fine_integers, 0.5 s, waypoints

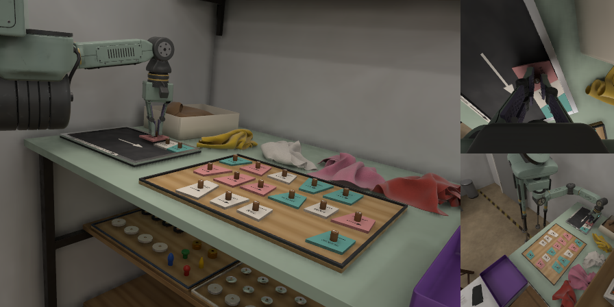R 559 458 49, 0 0 -100, 100 -1 0, 11. Base. Camera 248 -710 319, 43 86 -26, 90 -42 9
55903,45787,4893,-22332,-22059,-22,1051,0,0,0

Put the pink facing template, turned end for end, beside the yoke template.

55893,45797,4537,-22311,-22083,-28,777,-20,-15,0
